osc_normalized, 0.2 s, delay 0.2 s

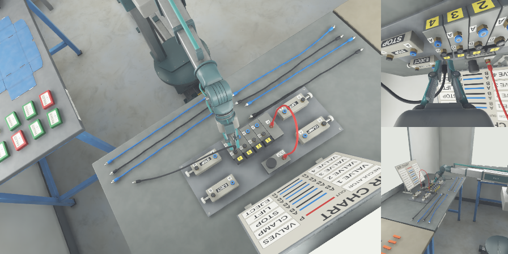R 933 -131 100, 54 -14 -83, 27 96 1, 12. Base. Camera 1158 -243 1066, -36 1 -93, 51 84 -19

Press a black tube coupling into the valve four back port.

[0.000, 0.000, 0.000, 0.000, 0.000, 0.000, 0.86, 0.000, 0.000, 0.000]
